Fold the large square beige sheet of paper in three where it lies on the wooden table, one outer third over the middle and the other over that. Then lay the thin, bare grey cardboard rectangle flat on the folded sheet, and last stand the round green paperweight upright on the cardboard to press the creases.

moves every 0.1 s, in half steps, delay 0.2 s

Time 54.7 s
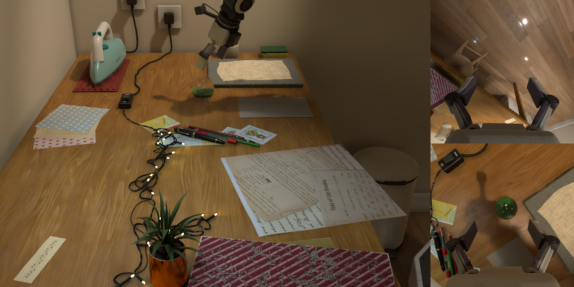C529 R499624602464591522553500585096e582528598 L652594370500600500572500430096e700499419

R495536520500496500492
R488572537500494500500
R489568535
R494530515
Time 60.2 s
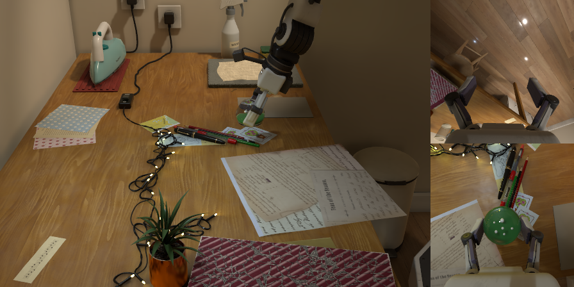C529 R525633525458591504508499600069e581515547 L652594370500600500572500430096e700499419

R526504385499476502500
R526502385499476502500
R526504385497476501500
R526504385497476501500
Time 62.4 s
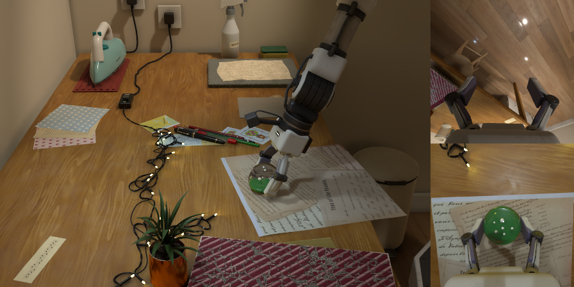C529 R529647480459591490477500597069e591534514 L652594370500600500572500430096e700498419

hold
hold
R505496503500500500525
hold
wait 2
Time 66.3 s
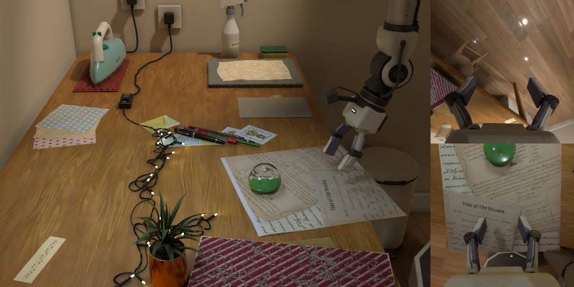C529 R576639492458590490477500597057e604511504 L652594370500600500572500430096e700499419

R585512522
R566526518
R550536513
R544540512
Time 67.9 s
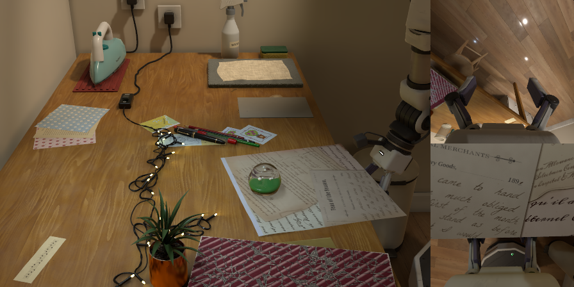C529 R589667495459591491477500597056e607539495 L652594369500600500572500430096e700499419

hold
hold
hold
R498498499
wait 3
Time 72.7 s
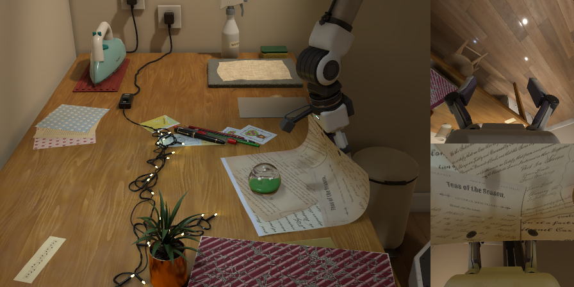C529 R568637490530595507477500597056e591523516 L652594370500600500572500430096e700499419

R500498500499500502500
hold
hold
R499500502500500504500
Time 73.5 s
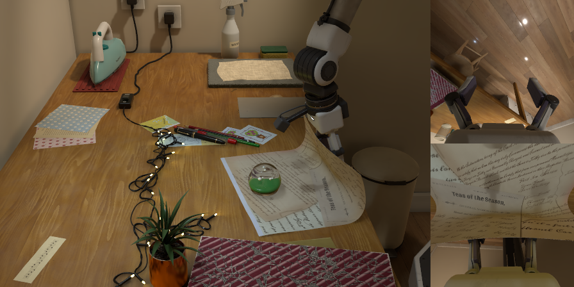C529 R563639489518598504477500597056e591522516 L652594370500600500572500430096e700499419

R486516496494500526500
R488518497494500522500
R486524496496500514500
R486532496498500508500
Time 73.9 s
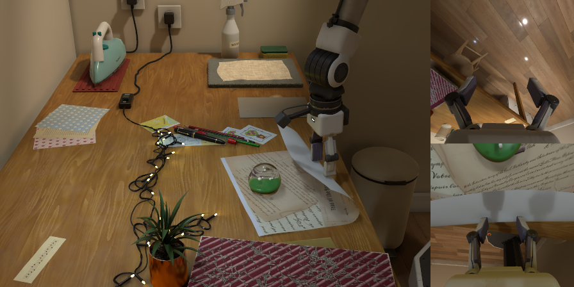C529 R560642488502600500477500597056e592521516 L652594370500600500572500430096e700499419

R489524498
hold
R500500500
hold
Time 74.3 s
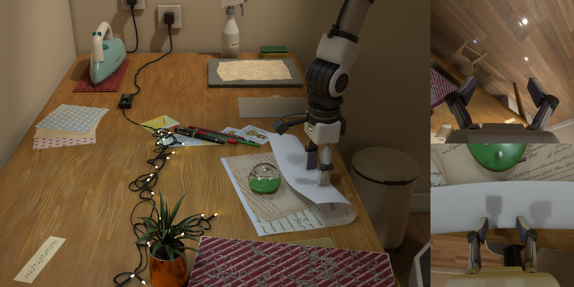C529 R558646487500600500477500597056e592525515 L652594369500600500572500430096e700499419

hold
hold
R500506500
R497514501
R497518501
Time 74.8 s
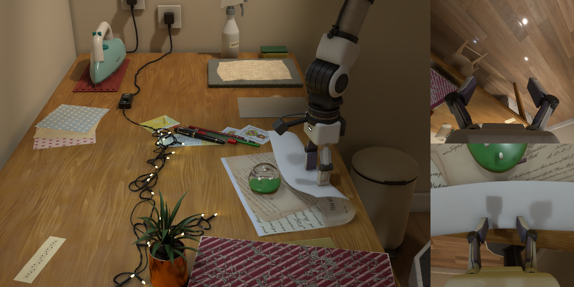C529 R558646487500600500477500597056e592526515 L652594370500600500572500430096e700499419

R499516502
R500510500
R502506501
hold
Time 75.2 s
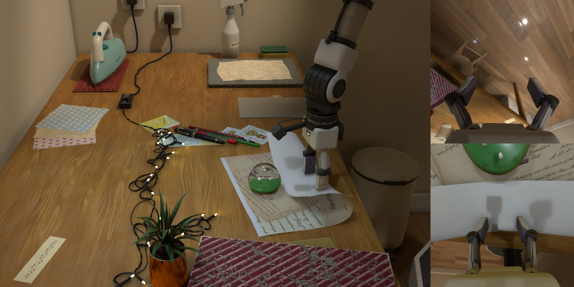C529 R557650487500600500477500597056e591529514 L652594370500600500572500430096e700499419

hold
R502504501499500502513
R502508501500500504525
R502510501499500506500
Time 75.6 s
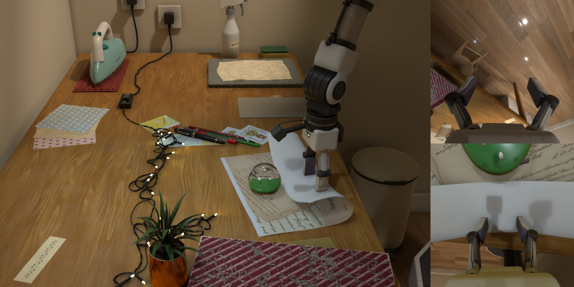C529 R557650487500600500477500597057e591529514 L652594370500600500572500430096e700499419

R503510502499500506525
R503510502
R503510502497500505495
R501500505492500502500
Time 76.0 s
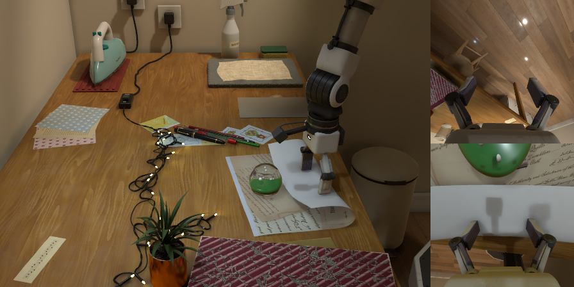C529 R557652487497600499477500597095e592530513 L652594370500600500572500430096e700499419

R500490512487500499490
R497488521488500497490
R495488527492500498490
R495488532496500500490
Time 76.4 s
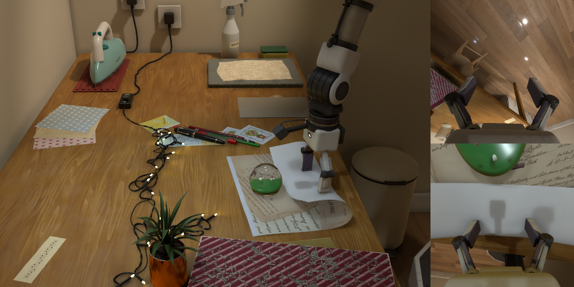C529 R557651489496600494477505597081e590528517 L652594370500600500572500430096e700499419

R494490534496500500490
R494494534496500500490
R495496532497500498490
R499498521511500502490
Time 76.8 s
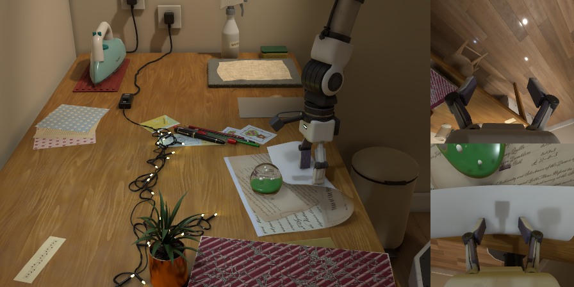C529 R555649495497599490477509597059e587525523 L652594370500600500572500430096e700499419

R500500512525500505490
R499500513528500507490
R496500523519500507521
R493504535508500502500
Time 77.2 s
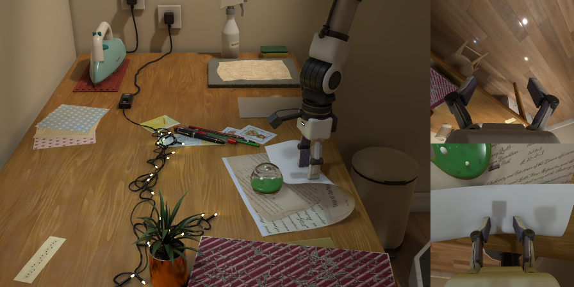C529 R555649498495600501477498597043e588525521 L652594370500600500572500430096e700499419

R493510540500500500540
R490516541496500500535
R493520535
R495516525496500500500
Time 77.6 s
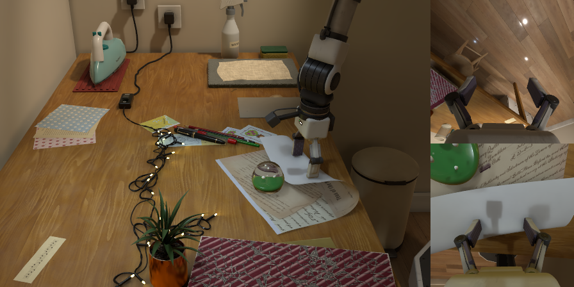C529 R553651504494600503477496597095e586526524 L652594370500600500572500430096e700499419

R500510512494500499500
hold
hold
hold
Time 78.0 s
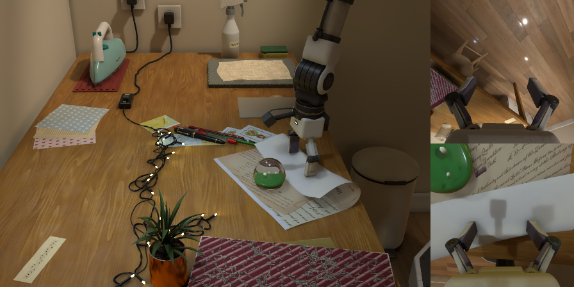C529 R552653507495600500477499597096e584528528 L652594369500600500572500430096e700499419

hold
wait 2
R506502497500506500500
R509502489500512500500
R512502479500520500500
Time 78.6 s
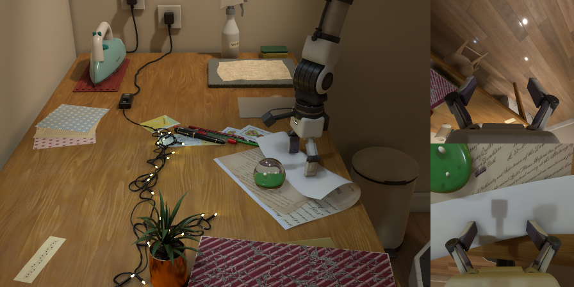C529 R552653507495600499477499597096e584528528 L652594369500600500572500430096e700499419

R515500471500526500500
R517500468500528500500
R515500467499528502500
R514500469499526502500
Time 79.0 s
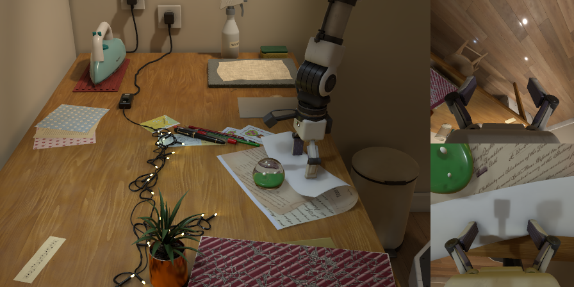C529 R555653502495600500492499600096e586528524 L652594370500600500572500430096e700499419

R512500468499524502500
R509500473500520500500
R508500479500516500500
R505500487
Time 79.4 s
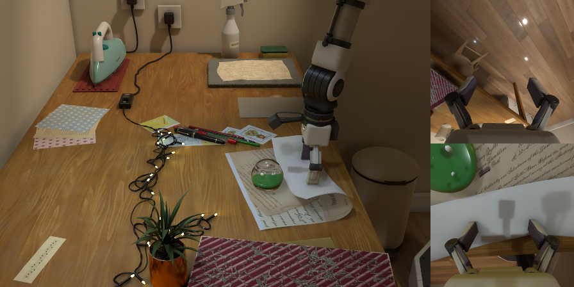C529 R556653497495600502507499600096e589528519 L652594370500600500572500430096e700499419

R504500493497504501500
hold
hold
hold
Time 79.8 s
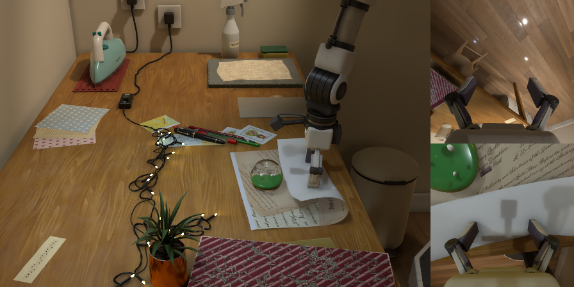C529 R557653495495600501511499599096e589529518 L652594370500600500572500430096e700499419

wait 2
R503494499
R503484499500500500495
R507464500
R513448501500500500495
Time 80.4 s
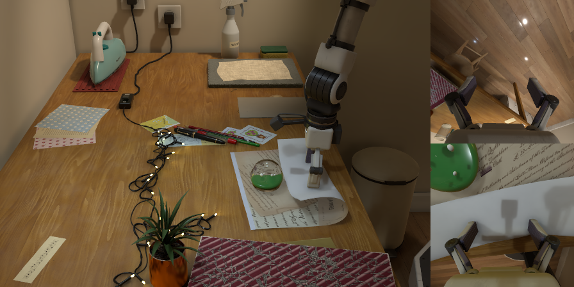C529 R557653495495600501511499599096e589528518 L652594370500600500572500430096e700499419

R523432504
R528426503500498500500
R525426482499488497500
R516450477500484496500
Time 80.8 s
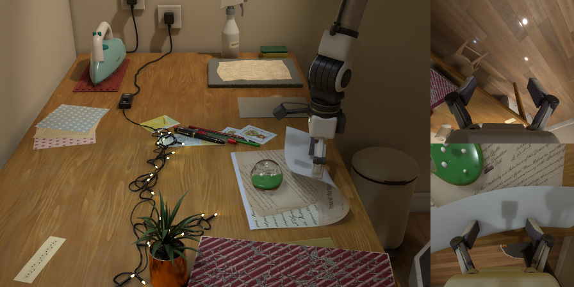C529 R560643495495600501511500599089e591517520 L652594370500600500572500430096e700499419

hold
hold
R500500500500500500500
hold
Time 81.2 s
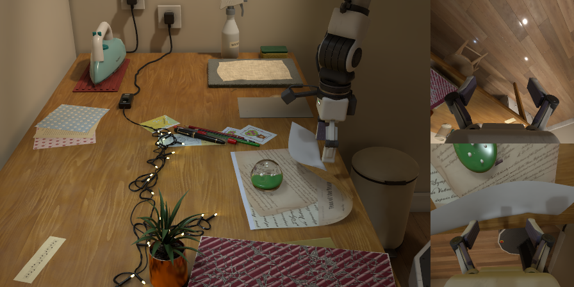C529 R562635492497600501504499600089e593512519 L652594369500600500572500430096e700499419

hold
hold
R505484484499490497500
R507468469500480496500
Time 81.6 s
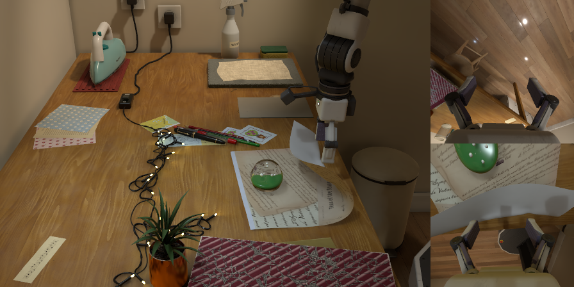C529 R562635492497600501504500600089e593512519 L652594370500600500572500430096e700499419

R509456457499474495500
R510458459500474496500
R507472472499482497500
hold
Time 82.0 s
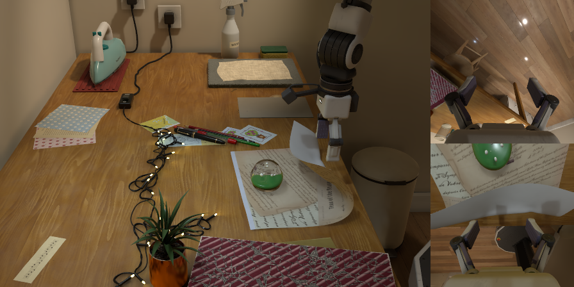C529 R563630486499600500492500600089e596509516 L652594369500600500572500430096e700499419

hold
hold
hold
R523506469491502499496
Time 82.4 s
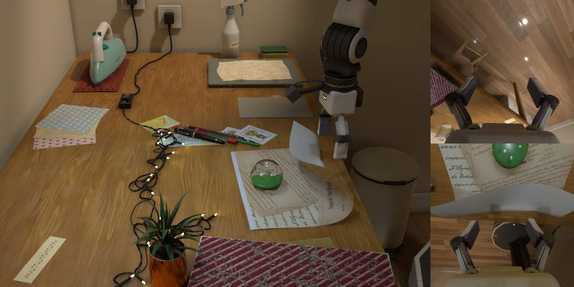C529 R563627484500600500486500599089e597508515 L652594370500600500572500430096e700499419

R545514439482504499491
R560520417476504497500
R557520420477504496500
R529524443481502496500
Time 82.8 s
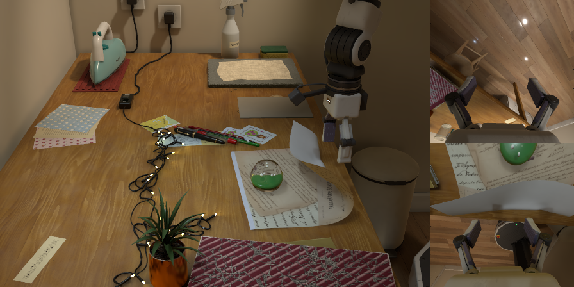C529 R568629477500600494488506599080e600509510 L652594370500600500572500430096e700499419

R500526472
R478528494
R472530500496500500500
R470538499
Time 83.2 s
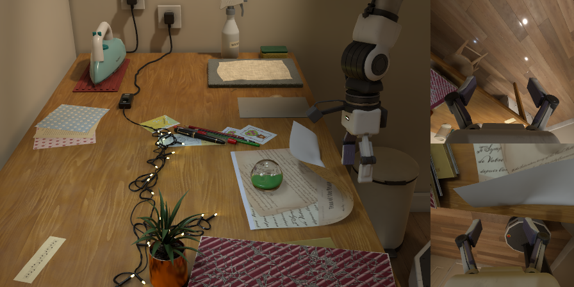C529 R572634467502599484489516598080e601515506 L652594369500600500572500430096e700499419

R473542498
R479540497
R487532499502500501500
R493526500
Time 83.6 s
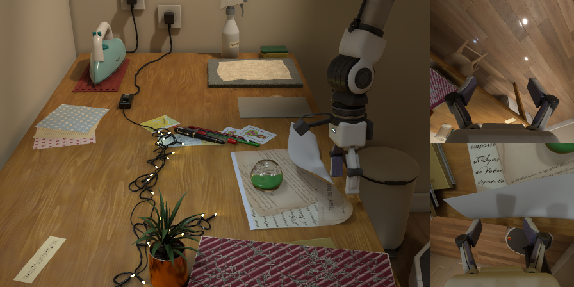C529 R566642466503599483489517598080e598524506 L652594369500600500572500430096e700499419

R495524501
R495526501503500502500
R496528500510500503500
R498526499521500503500
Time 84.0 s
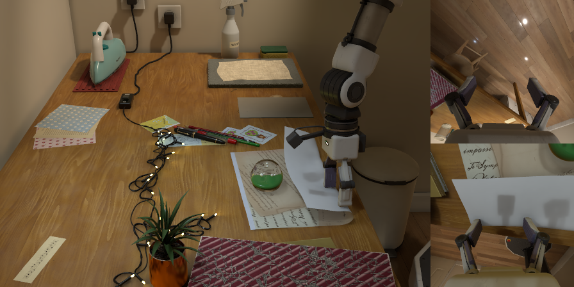C529 R564647466502599484489516598080e597529506 L652594369500600500572500430096e700499419

R501520498527500505500
R500512500521500503500
hold
R501502503502500501500
